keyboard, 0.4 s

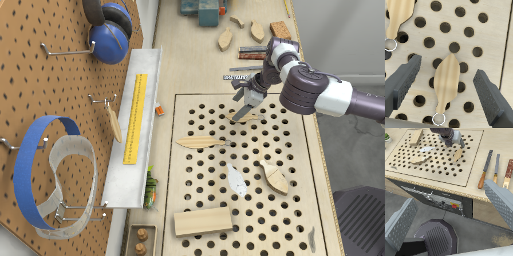R 556 713 1012, -70 61 -37, -45 2 89, 104. L 100 1025 846, -48 88 5, 9 -1 100, 80. Camera 1086, -4 80 60, 100 5 0

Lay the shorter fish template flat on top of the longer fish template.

L> a1 f17 w6 k1 q3 l2
